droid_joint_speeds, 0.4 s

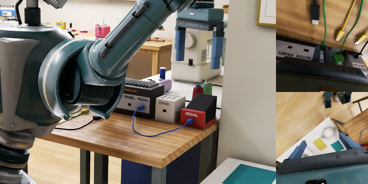R joints -7 132 37 114 -42 93 -138, 324 -262 332, 0 0 -100, 0 100 0, 110. L joints 106 73 -118 99 -104 64 -125, 495 450 56, 31 15 -94, -42 91 0, 12. Torso joints 382. Base. Camera -414 -1045 501, 57 79 -23, 81 -58 3

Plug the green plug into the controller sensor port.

[0.00, 0.00, 0.00, 0.00, 0.00, 0.00, 0.00, 0.00, -0.04, -0.06, 0.02, -0.15, 0.05, -0.05, -0.10, 1.00, 0.000, 0.000, 0.000, 0.000]
